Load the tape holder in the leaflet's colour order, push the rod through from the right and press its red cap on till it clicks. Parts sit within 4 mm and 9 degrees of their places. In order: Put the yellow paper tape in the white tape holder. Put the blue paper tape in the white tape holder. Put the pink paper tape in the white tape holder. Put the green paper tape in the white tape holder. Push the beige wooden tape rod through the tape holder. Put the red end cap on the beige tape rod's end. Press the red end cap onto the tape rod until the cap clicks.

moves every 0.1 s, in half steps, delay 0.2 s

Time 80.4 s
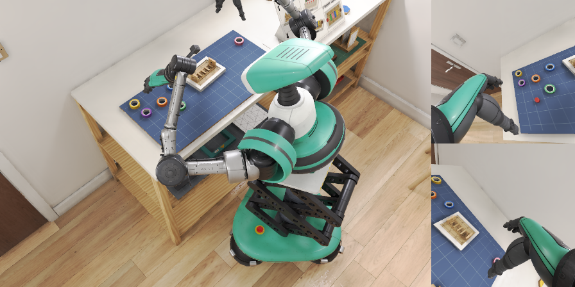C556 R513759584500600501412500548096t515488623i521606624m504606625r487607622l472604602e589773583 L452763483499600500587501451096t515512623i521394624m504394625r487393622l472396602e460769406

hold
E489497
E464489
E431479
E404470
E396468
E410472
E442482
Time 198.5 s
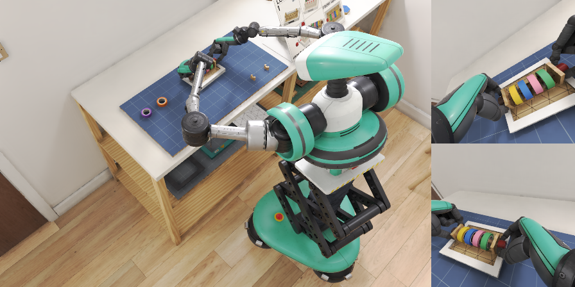C556 R495817578456576452425499567006t513533624i515563625m506545563r490543556l478541551e615773560 L470817550504600505575501433003t512467624i516441625m507455562r490457556l478458551e479769445

Rt501506499m500499501r500499501
Rt501505499i501495499l500500501 Lt502490497i502511497
R501500499t500502499i500498499m500500501r499500500 Lt501496499i501504499
Rt500500499i500500499m500501499r500501499l500500499 L499498499t500501500i500499500
Rt500499500i500501500m500501499l500500499 Lt500501500
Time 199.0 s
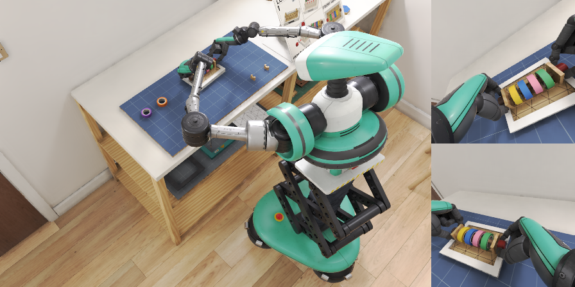C556 R495817578456576451425499567007t514532624i515563625m507544563r490542557l478541551e615773560 L470817550504600505575501433003t512466624i516441625m507455562r490457556l478458551e479769445

R500500500t500499500i500502500 Lt500502500i500498500
Rt500498500i500502500 Lt500502500i500498500
R501500501t500494500i500505500m500499501r500499501l501500501 L500498497t500505500i499495500m500500501r500501501l500500501
R506500506t501494500i500504500m500499505r500498503l501498503 L496498493503500497500t501508500i499492499m500501505r500502503l500502504
R510500510501500499500m500499506r500497505l500499504 L490498487507500493500t502506500i499492499m500503506r500503505l501503504
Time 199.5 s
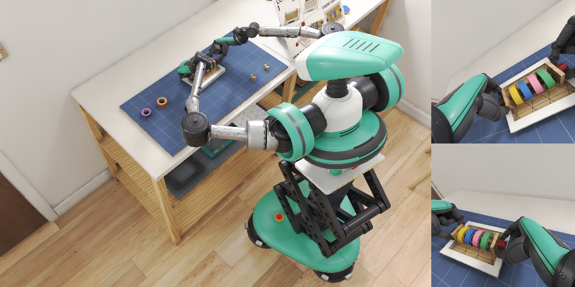C556 R495817578456576451425499566011t514530624i515566625m507546563r490543556l478541551e615773560 L469817550503600506575501433010t512470624i516436626m507455562r490457556l478458551e479769445

R513498513m500500506r500498506l500499503 L487498484510502490500t502503500i500496500m500501507r500502506l500501503
R511498511501502499500m500500506r500500504l500499505 L489498483511502489500i500500501m500500506l500500502
R511498511501502499500m500500502r500500504l501499504 L489498483513502490500m500499505l500500502
R511498511m500500502l501500504 L486500483513500490500r500500502
R508498511m500500502 L490500487r500500502l500500502
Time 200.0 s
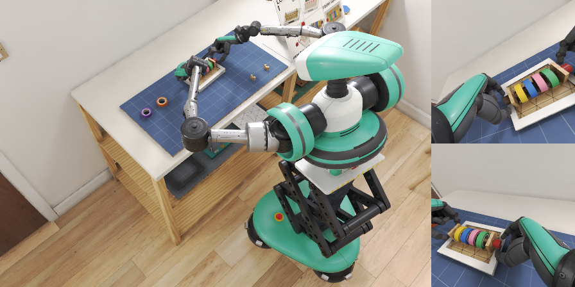C556 R497817580457576452426500567018t514524624i515570625m507544571r490541563l478539557e617773561 L467816547511599512574501433018t514477624i515429626m507457571r490460563l478460556e479770437

R504500504m500499503r500500501l500500501 Lm500499501r500500502
Rm500500502 Lr500500502l500500502
hold
R500498500t501501500i500499500 L500498500t500499501i500504500l501501502
R499498499503502500500t501504500i500496500 L499498501500502500500t500496501i500506500l501501501
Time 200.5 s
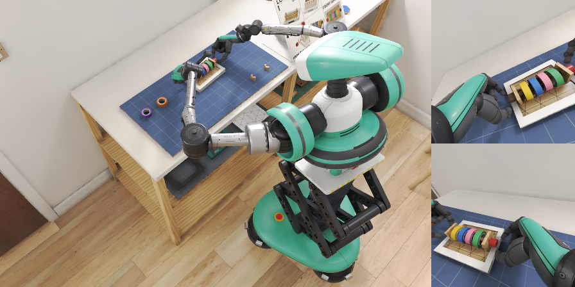C556 R499817582457577453426500567018t514524624i515570625m507544574r490540565l479539559e618773561 L466816545514598517574501433019t514477624i515430626m507456574r490460566l478460559e479770434

R496498499 Li500507499
R497498500501502501500t500504500i500496500 Lt501494500i501507500
R500498500t500503500i500496500 Lt501494500i501506500
Rt500503500i500496500 Lt500494499i500505500
R501498499t500503500i500496500 L501498501t500494500i501506500
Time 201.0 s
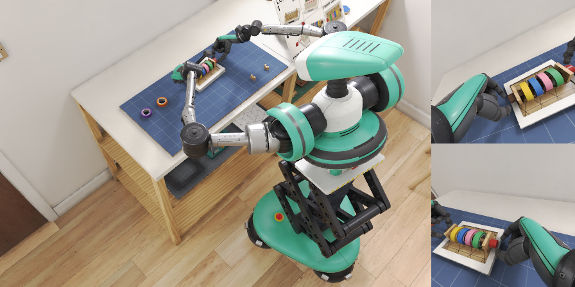C556 R498817582456577454427499568010t515529624i515565625m507544574r490540565l479539559e618772561 L465816546514598517573501432008t515470625i516439626m507456574r490460566l479461560e479770435

R499498496t500503500i500496500 L503498503t500495500i501506500
R497498494t499503500i500496500 L504500504t500496500i501506500
R496498493t499503500i500496500 L506500506t500494500i501505500
R494500494t500503500i501496500 L506498506t500495500
R494500494t500504500i500495500 L507498507t500494500
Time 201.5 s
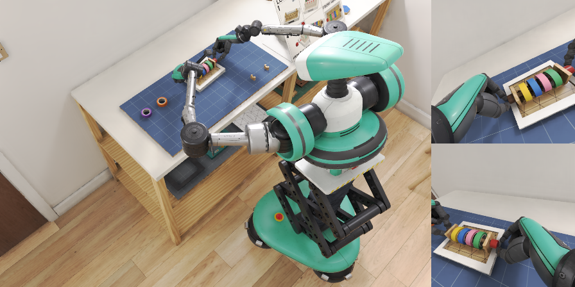C556 R498817581456577454427498568003t515533624i516559625m507544574r490540565l479539559e618772561 L466816546514598516573501432000t515463625i517447626m507456574r490460566l479461560e479770435

R494500491t501504500i500501500 L508498509t501494498i501507498
R492500489t501505500 L510498510t502484493i503518493m500500498r500500498l500499498
R490500487t502506500 L511498511t504475488i505528487m500500497r500500497l501500497
Rt503507500 Lt504473487i506530485m500500497l501500497
R494502489t504508500 Li506529485m500500497r500500497l501500497
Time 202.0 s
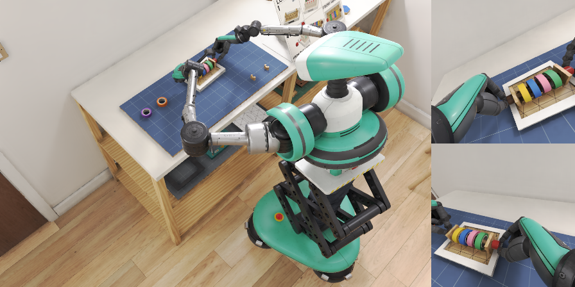C556 R497816581456577455427498568002t510535625i515561626m507544574r490540565l479539559e617772560 L466816547514598516574501433000t513458624i517449625m507456572r490460564l479461557e479770436

Rt505508498i501493498 Lt504486495i503515494m500500497r500500497
Rt506510496i502490497m500499498r500500499l500500499 L511498509501504499500t504487496i502514495m500500497r500500497l500500498
Rr500500498l500500498 Lt505478491i504523489m500500497r500499498l500499498
Rt506509497m500500497 Lt504479491i504521490m500500497r499499498
Rt506509498r499500498l500501498 Lt503493498i501507498m500500499r499498499l500499500
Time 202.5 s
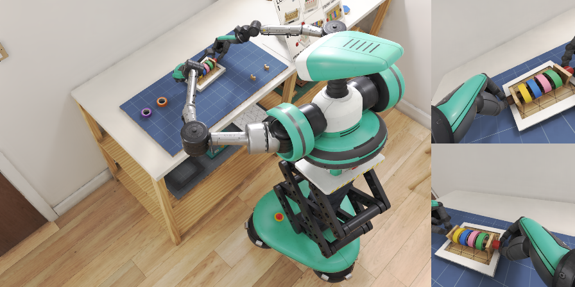C556 R497816581456577455427498568000t510538624i516559625m507543573r491540564l478539559e617771560 L466816547514598516574501432000t513458624i517450625m507456567r491460560l479460554e479770437

Rt506510497i501491497m500500498 Lt505481492i504519491m500500501
Rt506511497i501490497m500500498r500501498l501501498 Lt506474488i506527486m500500499r500499499l500500499
Rt507512496i502489496 Lr500499498l500499498
Rt507513496i502488496m500500498r500501498 Lt506473487i506528485m500500497r500499498
R499502493t507515496i502487496l500500499 L506498503m500499498r500499498
R501502499t507516495m500500498l500500499 L501498499m500499498r500499498l500500499
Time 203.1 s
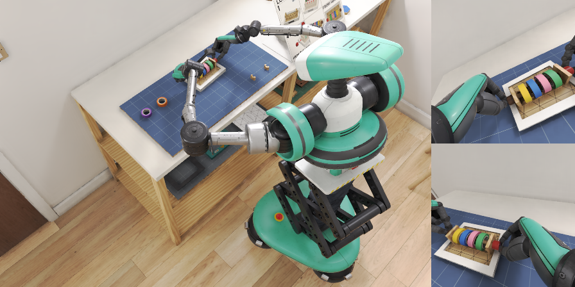C556 R497817581456577455427498569000t510538624i516558625m507544569r490541561l479540556e617771560 L466816547514598516574501432000t511456623i517450625m507456565r490458558l478459552e479770437

R506502503t506517494i502485495r500500499l500500499 L497500494
R508500506t505519493i503484494l500500499 L493500490
R507498504t504509497i502491497m500500499 L493498490
Rt503507498i501493497
R501500501t502498502i499500501m499500507r500499506l501499505
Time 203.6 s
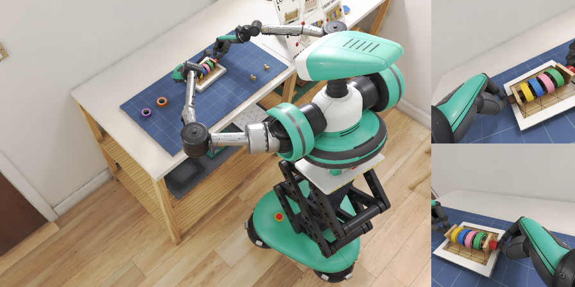C556 R498817582456577454427498568000t512545622i517554624m507544567r490541560l478540554e618772561 L465816546514598516573501432000t510456623i517450625m507455563r490457556l478459551e479771435

R500500500i499499501
Rt502500501i500498501
Rt502503499i500496499
Rt503515494i502486494m500500498r500500499l500500499
Rt505525489i505477489m500500497r500500497l500500497
